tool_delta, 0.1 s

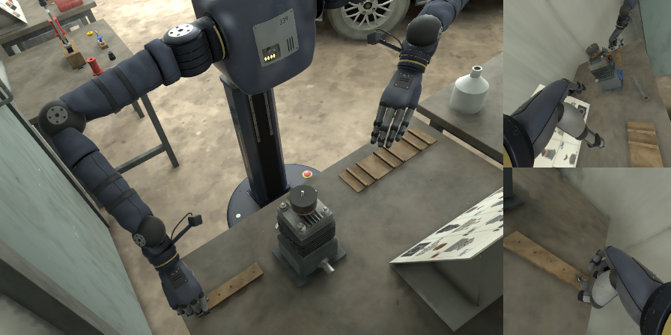R -264 862 360, 3 100 -4, 54 -5 -84, 12, tips 17 28 106, 18 66 107, 7 43 74, -10 40 67, -21 39 60. L 215 647 667, -14 98 -13, 50 18 85, 96, tips 15 14 122, 21 -109 123, 4 -109 124, -13 -109 121, -28 -107 100. Base. Camera 894, -12 74 66, 99 16 0

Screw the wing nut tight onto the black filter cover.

R500500503500500500501t501500500i500500500m500500500r500499499l500500500 L500500500t500500500i500500500r500500500l500500499 B500500500
